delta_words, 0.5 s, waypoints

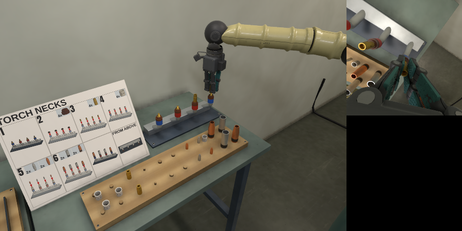R 155 507 917, 0 100 1, 65 0 76, 10. Camera 643, -1 58 81, 100 2 0

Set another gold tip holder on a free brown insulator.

R down 10 close 10
